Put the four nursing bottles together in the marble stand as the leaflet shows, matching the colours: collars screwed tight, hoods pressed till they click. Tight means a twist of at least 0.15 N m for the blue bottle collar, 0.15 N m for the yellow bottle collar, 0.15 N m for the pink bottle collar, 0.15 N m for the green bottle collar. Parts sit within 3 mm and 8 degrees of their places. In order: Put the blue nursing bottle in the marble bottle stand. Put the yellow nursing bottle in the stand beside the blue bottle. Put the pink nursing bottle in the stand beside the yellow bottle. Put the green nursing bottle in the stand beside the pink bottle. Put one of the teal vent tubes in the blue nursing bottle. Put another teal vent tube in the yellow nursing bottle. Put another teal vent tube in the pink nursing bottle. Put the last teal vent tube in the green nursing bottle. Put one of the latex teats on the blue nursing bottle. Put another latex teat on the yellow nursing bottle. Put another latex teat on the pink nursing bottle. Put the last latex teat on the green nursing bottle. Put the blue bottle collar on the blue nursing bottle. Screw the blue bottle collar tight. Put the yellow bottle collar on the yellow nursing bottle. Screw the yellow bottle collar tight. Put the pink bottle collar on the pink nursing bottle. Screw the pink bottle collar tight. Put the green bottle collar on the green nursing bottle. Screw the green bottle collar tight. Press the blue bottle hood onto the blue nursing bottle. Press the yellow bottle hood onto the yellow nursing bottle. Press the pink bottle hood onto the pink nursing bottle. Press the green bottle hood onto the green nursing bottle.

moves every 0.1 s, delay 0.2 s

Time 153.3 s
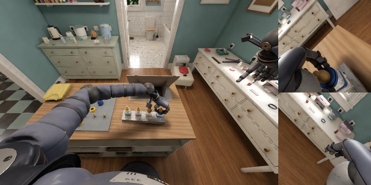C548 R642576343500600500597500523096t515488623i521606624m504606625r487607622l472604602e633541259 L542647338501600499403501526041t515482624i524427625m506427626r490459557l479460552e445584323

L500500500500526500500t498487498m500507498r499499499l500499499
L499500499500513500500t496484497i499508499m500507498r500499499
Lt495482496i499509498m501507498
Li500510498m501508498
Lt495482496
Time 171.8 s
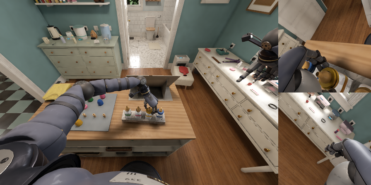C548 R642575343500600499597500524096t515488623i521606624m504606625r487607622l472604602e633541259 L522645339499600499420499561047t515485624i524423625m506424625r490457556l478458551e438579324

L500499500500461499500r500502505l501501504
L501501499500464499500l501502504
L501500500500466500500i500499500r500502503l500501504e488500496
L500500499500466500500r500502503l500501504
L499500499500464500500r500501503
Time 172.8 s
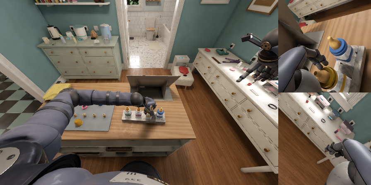C548 R642575343500600500597500523096t515488623i521606624m504606625r487607622l472604602e634541259 L522645339501600499430500428055t515489624i524418625m506419625r490461565l478461559e423585318

L500500501500448501500e544524496
L499501500500448501500
L500501499500461501500
L500501498500482502500
hold
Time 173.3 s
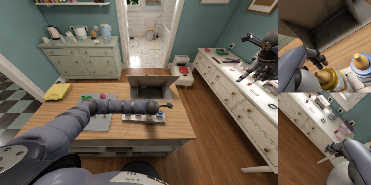C548 R642575343500600500597500523096t515488623i521606624m504606625r487607622l472604602e633541259 L522645339503600501516500401055t515489624i524418625m506419625r490460566l478461559e441599315

hold
hold
hold
Lt500495500i500505500m500505500
L500500500
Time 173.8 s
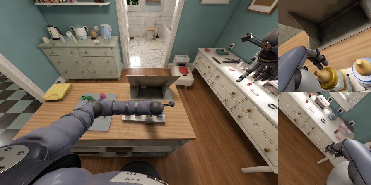C548 R642575343500600500597500524096t515488623i521606624m504606625r487607622l472604602e634541259 L522645339501600501524501403055t515489624i524418625m506419625r490460566l478461559e446601314

Lt500495500i500505500m500505500
Lt499496500i500505500m500505500
Lt499496500i500505500m500505500
Lt500501500i500505500m500505500
L500500500500504500500t500497500i500501500m500501500
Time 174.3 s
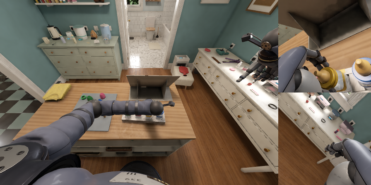C548 R642575343500600500597500524096t515488623i521606624m504606625r487607622l472604602e633541259 L521645339501600501524501403044t515484625i524425625m506425625r490460566l478461559e446601314

L500500500500523500500t501489498i499503499m500503498r500500498l501500499e478489506
L500500500500541500500t501481497i499505499m500505498r500500497l501499497
L499500500499550500500t501482497i499507499m500507498
L499500500499552499500t501482497i499509499m500509498r500500497e457474505
L499500499500552499500i499510498r500500497l500500498
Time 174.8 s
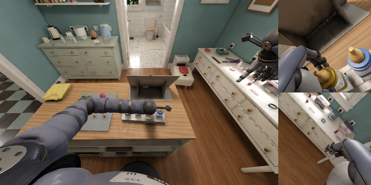C548 R642575343500600500597500524096t515488623i521606624m504606625r487607622l472604602e633541259 L522646339500600500484500401041t516482624i524425625m506426625r490460564l479461557e438597316

L500500499500550499500t500483497l500500498
L500501499499546499500r500500497l500500498e484469508
L500501499499542499500r500500497l500499498e495462513
L499501500500538500500
L499501501500534500500r500499498l500499498
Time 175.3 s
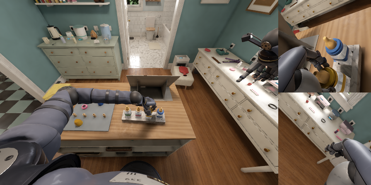C548 R642575343500600500597500524096t515488623i521606624m504606625r487607622l472604602e633541259 L522646339500600499412500452040t515482624i524426625m506426625r491460560l479460554e422583319

L499501501499532500500
L499501500499533500500
L500501500500535500500r499499499l500499499e513521498
L500501500500537500500e519528497
L499501500499542500500
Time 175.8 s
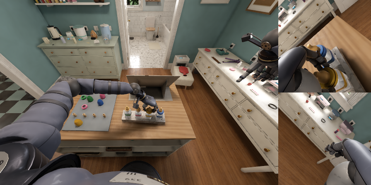C548 R642575343500600500597500523096t515488623i521606624m504606625r487607622l472604602e633541259 L521646339500600499401500513040t515482624i524426625m506426625r491459557l478459552e425572324

L499501500499547500500r500499499
L500501500500537500500
L501501500500518500500
hold
hold
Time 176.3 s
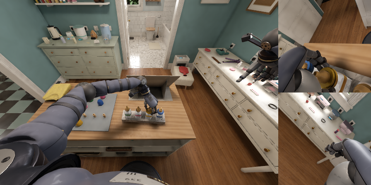C548 R642576343500600500597500523096t515488623i521606624m504606625r487607622l472604602e633541259 L521646339500600499432501573040t515482624i524426625m506427625r490458556l478458551e439581324

hold
Lt501488498i499506499m500506499
L501500500500501501500t500496500i500502500m500502500
Lt500501500i500499500m500499500
L500501500500498500500t500502500i500498500m500498500
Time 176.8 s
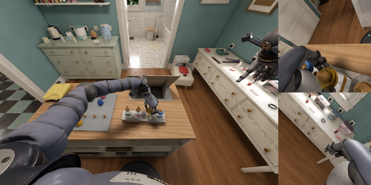C548 R642575343500600500597500523096t515488623i521606624m504606625r487607622l472604602e633541259 L522646339500600498433501574041t515482624i524426625m506426625r490458556l478458551e441581324

L499501500501480500500t500503500i500496500m500496500e480498498
L499501500501461500500t500504500i500495500m500495500r500500501
L499499500500455499500t500505500i500495500m500494500r500502503l500500503
L500499500500457499500t500503500r500502506l501502505e469490496
L500499500500461499500i500498500r500501504l501503504
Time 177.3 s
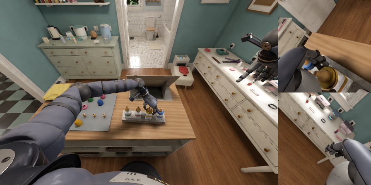C548 R642576343500600499597500524096t515488623i521606624m504606625r487607622l472604602e633541259 L522646339499600499408500538052t515487625i524420625m506421625r490458557l478458552e430580322

L501499499500464499500m501499500r500500503l501502504e483493497
L501500499500465500500r500500502l500500502
L500500499500465500500l500500502
L499500500500463499500r500500502l500500502
L500500500500462499500r500500502
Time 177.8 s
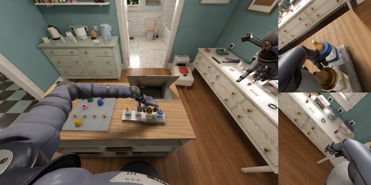C548 R642576343500600500597500524096t515488623i521606624m504606625r487607622l472604602e633541259 L522646339500600499402500478055t515489625i524418625m507418625r490459562l479460557e422577321

L500500501500458500500r500500502
L501499501500452500500r500500502l500500501
L501500501501448500500
L500500501501448501500
L500500500500448501500e545524495
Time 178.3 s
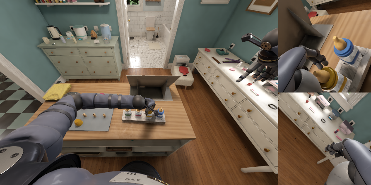C548 R642575343500600499597500524096t515488623i521606624m504606625r487607622l472604602e634541259 L522646339502600499447500415055t515489625i524418625m507418625r490460565l478461559e425590317

L500501500500449501500
L500501500500463501500
hold
L499500499500496501500
hold
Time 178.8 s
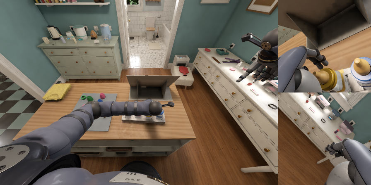C548 R642576343500600500597500523096t515488623i521606624m504606625r487607622l472604602e633541259 L522646339502600501523500403055t515489625i524418625m507418625r490459566l478461559e445602313

hold
Lt500499500i500502500m500502500
Lt500495500i500505500m500505500
hold
Lt500495500i500505500m500505500
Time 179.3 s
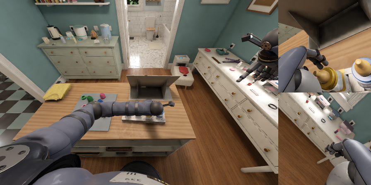C548 R642575343500600500597500524096t515488623i521606624m504606625r487607622l472604602e633541259 L522646339501600501525501403054t515488625i524419625m507419625r490459566l478461559e446603313

Lt500496500i500505500m500505500
Lt500496500i500505500m500505500
L500500500500501500500t500501500i500505500m499500500
L500500500500515500500t500495499i500501500m500502499
L500500500500535500500t500488498i499503499m500505498r500500498l501500498e468483508
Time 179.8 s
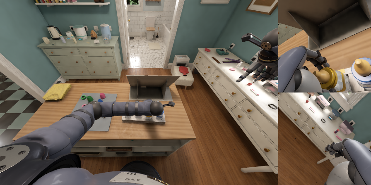C548 R642575343500600500597500523096t515488623i521606624m504606625r487607622l472604602e633541259 L522646339501600501524501403044t515484625i524426626m506425626r490459566l478461559e446603313

L499500500500548500500t501481497i499506499m500508498r500500497
L498500500500551500500i499507499m500509498l501500497
L498500500500551500500t500483497i499508499m500510498r500500497e461473506
L499500500500552500500m500511497r500500497l501500498
L500500500499549500500i499508498l500500498
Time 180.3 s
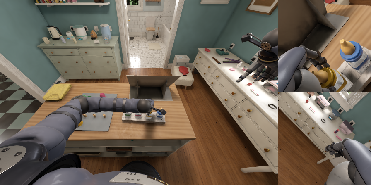C548 R642576343500600500597500524096t515488623i521606624m504606625r487607622l472604602e634541259 L522647339501600500455500411040t517481624i524427625m506425625r490460563l479461557e431595316

L500500500499543499500t499483496r500500497l500500498e489466511
L499500500499539499500
L498500501500536499500m500509498r500499497l500499498
L499500501500533499500
L499500501500532500500
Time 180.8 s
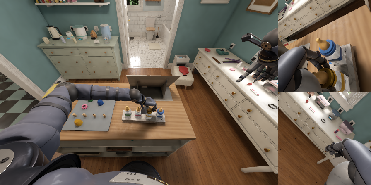C548 R642575343500600500597500523096t515488623i521606624m504606625r487607622l472604602e633541259 L522646339500600499404500472040t516482624i524428625m506426625r490460559l479460554e422578321

L500500501500534500500t499483497r499499498l500499498e513510501
L500500501500537500500e517523498
L499500500499540500500
L499501500499545500500
L500500500500543500500r500498499
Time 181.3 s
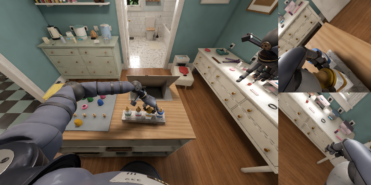C548 R642575343500600500597500524096t515488623i521606624m504606625r487607622l472604602e633541259 L522646339500600499406500535040t516482624i524428625m506426625r490458556l478459551e428579322

L501500499500526500500
hold
L499500500t499485497i500506499
Lt498488498i500504499m500508498
hold
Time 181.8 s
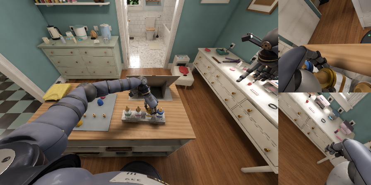C548 R642575343500600500597500524096t515488623i521606624m504606625r487607622l472604602e633541259 L521646339500600499433501574040t516482624i524428625m507426625r490457556l478459551e440582324

Lt499488498
Lt500493499i499503500m500505499
L500500500500501500500t500499500i500501500m500501500
Lt500501500i500499500m500499500
L500500500500501500500t500502500i500497500m500497500
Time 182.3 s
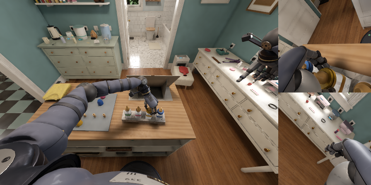C548 R642575343500600500597500524096t515488623i521606624m504606625r487607622l472604602e633541259 L521646339500600499433501574041t515482624i524428625m507426625r490457556l478459551e441582324

L500500500500493500500t500503500i500496500m500496500
L500500500500474500500t500506500i500493500m500493500r500501501l500501501e475498497
L499500500500459500500t500504500i500494500m500495500r500501502l501502503
L498499500500456500500i500495500r500502506l501502505
L499500499500458500500r500501504l500501503
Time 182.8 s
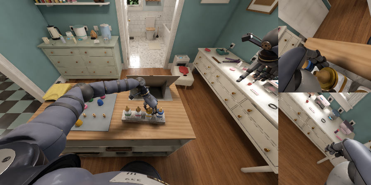C548 R642576343500600499597500524096t515488623i521606624m504606625r487607622l472604602e633541259 L521646339499600499417500556052t515487624i524422625m507420626r490457556l478459552e436581323

L500500500501462500500r500502506l500500502
L501500499500464499500r500501505l500500502
L501499499500465499500r500501505e488504494
L501499499500465500500r500500502
L500500500500462500500r500500501l501500502
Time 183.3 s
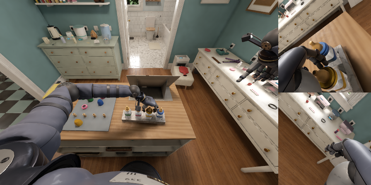C548 R642575343500600499597500524096t515488623i521606624m504606625r487607622l472604602e633541259 L521647339500600499401500486056t515489624i524419625m507418626r490460564l478461556e423578321

L500500501500459500500
L500500501500455500500
L500500501501450500500l500500501
L501500501501448500500l500500501e533529494
L500500501500448501500
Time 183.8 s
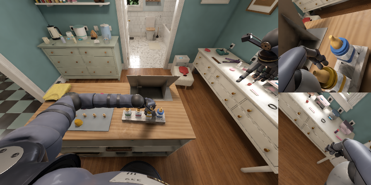C548 R642576343500600499597500524096t515488623i521606624m504606625r487607622l472604602e634541259 L522647339501600499437500422056t515489624i524419625m507418626r490460566l479461559e423590316

L500500501500448501500
L500501499500453501500e545519492
L500501498500472502500
L499501499500490502500
hold
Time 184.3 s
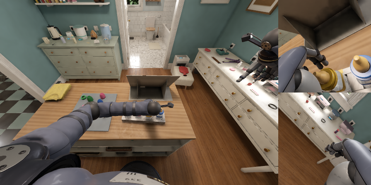C548 R642576343500600500597500523096t515488623i521606624m504606625r487607622l472604602e633541259 L522646339502600501520500402056t515489624i524419625m507418626r490460566l479461559e443603312

hold
hold
Lt500499500i500501500m500501500
Lt500495500i500505500m500505500
hold
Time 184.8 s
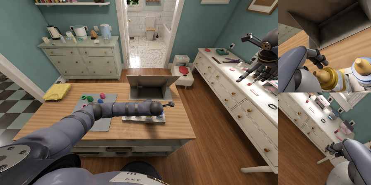C548 R642576343500600500597500524096t515488623i521606624m504606625r487607622l472604602e634541259 L522647339501600501524501403056t515489624i524419625m507418626r490460566l479461559e446604312

Lt500495500i500505500m500506500
Lt500496500i500505500m500506500
Lt500496500m500506500
Lt500501500i500504501m500501500
L500500500500514500500t500499500i499500500m500502499
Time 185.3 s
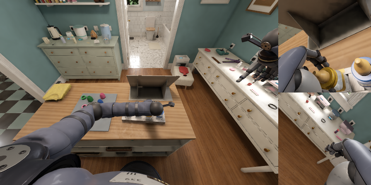C548 R642576343500600500597500524096t515488623i521606624m504606625r487607622l472604602e633541259 L522647339501600501524501403044t515484625i524425625m507425626r490460566l479461559e446604312

L500500500500536500500t500491499i499502500m499504499r500500499l500500499
L498501500500550500500t501484498i499505499m499508498r500500497l500500497e454478509
L498500499500554500500t501481496i499507498m500509497l501500497
L498500499499555500500i499508498r500500497
L499500499499555500500t499482496i499509498m500511497r500500497l501499498e467466508
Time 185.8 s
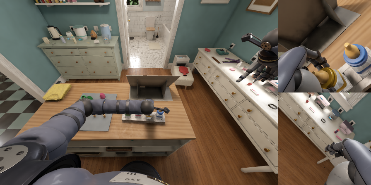C548 R642575343500600500597500524096t515488623i521606624m504606625r487607622l472604602e633541259 L522647339501600500471501404041t516482625i523427625m506426626r490460564l478461558e435599314

L500500500499550499500t499483497l501499498
L500500500499542499500r500500497l500500498e491463513
L499500500499537499500r500500497l500500498
L498500501500535499500
L498500501500534499500r500499497l500499498
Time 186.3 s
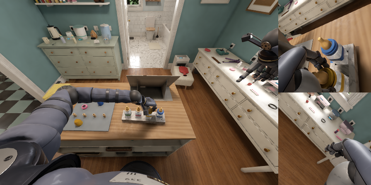C548 R642575343500600500597500524096t515488623i521606624m504606625r487607622l472604602e633541259 L522647338500600499407499463040t516482624i523428625m506427625r490460560l479460554e422582319

L499500501500533500500
L500500501499534500500e515511501
L500500500499540500500t499483497i500507499m500510498r499499499l500499499e522524498
L500500500500545500500l500499499
L500500500500541500500t498482497i499508499r500499499
